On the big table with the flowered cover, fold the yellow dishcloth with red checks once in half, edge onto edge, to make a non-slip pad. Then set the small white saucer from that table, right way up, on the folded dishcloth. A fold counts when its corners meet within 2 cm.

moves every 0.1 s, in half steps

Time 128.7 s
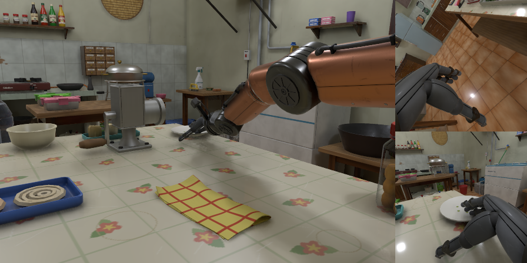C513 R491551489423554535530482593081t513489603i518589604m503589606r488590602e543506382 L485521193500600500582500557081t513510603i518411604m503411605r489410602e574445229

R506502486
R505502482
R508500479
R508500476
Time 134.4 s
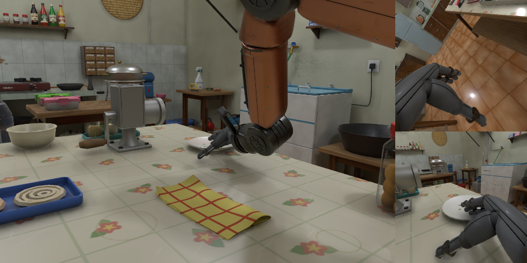C513 R506551443423554536531482593081t513489603i518589604m503589606r490590603e527471362 L485521193501600500582500557081t513510603i518411604m503411605r489410602e574445229

R509500468
R505500482r499499500
hold
hold
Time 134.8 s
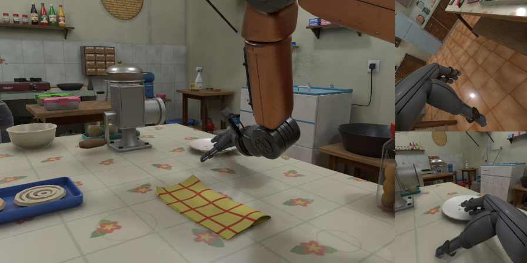C513 R507551439423554536531482593081t513489603i518589604m503589606r490589602e526470360 L485521193501600500582500557081t513510603i518411604m503411605r489410602e574445229

Rr499499500
hold
Rr499500500
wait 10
Rr500500501
hold
hold
hold
hold
Rr499499500
hold
Rr499499499
hold
hold
hold
hold
hold
Rr500500501
hold
hold
Rr500499500
hold
hold
hold
hold
hold
hold
hold
Rr499500500
hold
hold
hold
hold
hold
hold
hold
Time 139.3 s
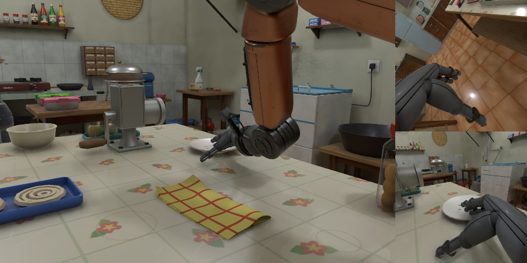C513 R507551439423554535531482593081t513489603i518589604m503589606r489590602e526470360 L485521193501600500582500557081t513510603i518411604m503411605r489410602e574445229

R500480500t500517501i500486501m500488499r500487500
R501462501
R504448502495508497500t500515501i500487500m500489500r500488500
R508448503488520492500t500513500i500489500m500488500r500488500
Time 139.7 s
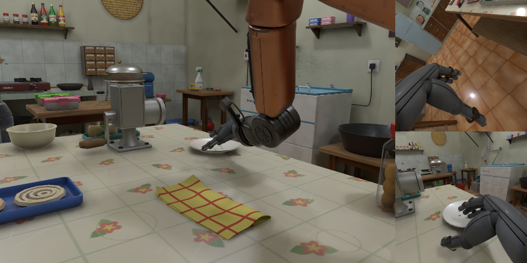C513 R507545439425555536533484593059t513505604i518575605m503578605r489578602e529463358 L485521193501600500582500557081t513510603i518411604m503411605r489410602e574445229

R515460508477540489500t500513500i500488500m500488500r500488500
R521478511467556484500t500512500i500488500m500488500r500488500
R521490511461558487500t500510500i500489500m500488500r500488500
R518494511461554492500t500502500i500495500m500490500r500495500
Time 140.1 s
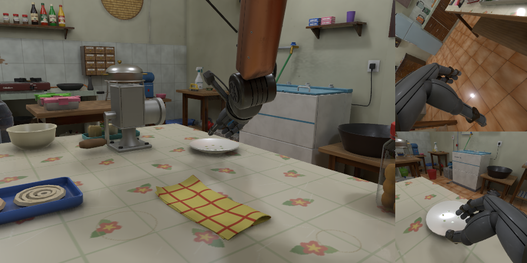C513 R512539442446570546563499577032t513518605i518561605m503563605r489563602e526455347 L485521193500600500582500557081t513510603i518411604m503411605r489410602e574445229

R516492512462552499500t500502500i500496500m500495500r500495500e411576437
R512488513462552502500t500503499i500497499m500499499r500497500e428588465
R519490515459556505500t500502500i500498500m500499500
R529496517456558510500t500508498i500495499m500497499
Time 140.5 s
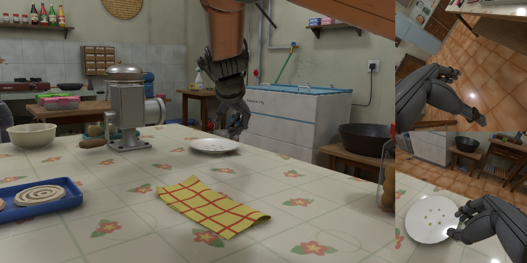C513 R515538444460581542585516550024t513521604i518557605m503558605r489558602e513471341 L485521193501600500582500557081t513510603i518411604m503411605r489410602e574445229

R533500516455560516500t500501500i500500501m500499500
R534504517455560522500t500508498i500496499m500498500
R534506517459558529500t500497501i500502500m500500501
R534506517465556536500
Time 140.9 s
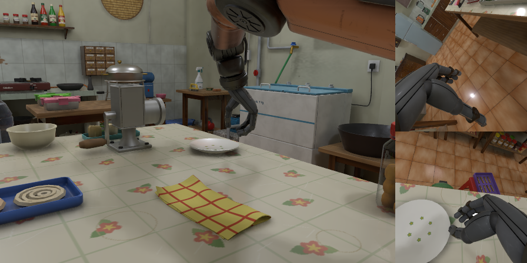C513 R523539448463588530591540494016t513527603i518554605m503556605r489557602e521478359 L485521193501600500582500557081t513510603i518411604m503411605r489410602e574445229

R533506516472550538500
R529506512478542536500
R521506508486530526500
hold
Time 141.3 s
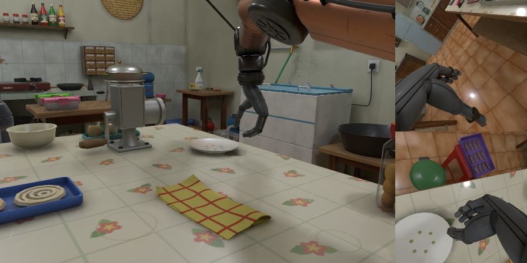C513 R528540451452583529574556462022t513522604i518556605m503556605r489557602e533479371 L485521193501600500582500557081t513510603i518411604m503411605r489410602e574445229

hold
hold
R500498500500500500500
hold
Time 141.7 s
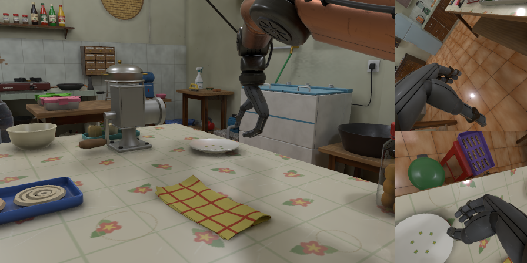C513 R529540451451582529571557459022t513522604i518557605m503556605r489557602e533479371 L485521193501600500582500557081t513510603i518411604m503411605r489410602e574445229

hold
R497514503
R491528505
R488540508
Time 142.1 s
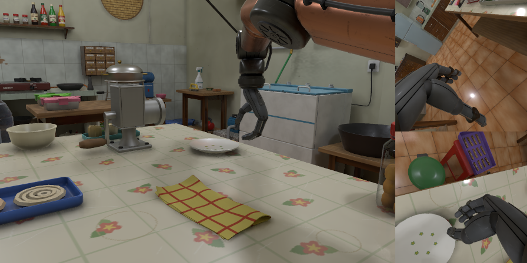C513 R528543452450582529571557459022t513522604i518557605m503556605r489557602e533481372 L485521193501600500582500557081t513510603i518411604m503411605r489410602e574445229

R487546509
R485542511
R482532510
R482518510
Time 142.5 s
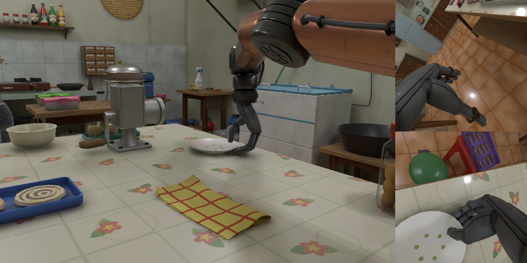C513 R525551454451582529571557459022t513522604i518557605m503556605r489557602e534488375 L485521193501600500582500557081t513510603i518411604m503411605r489410602e574445229

R485508511
R487504509m500501500
R487506506
hold
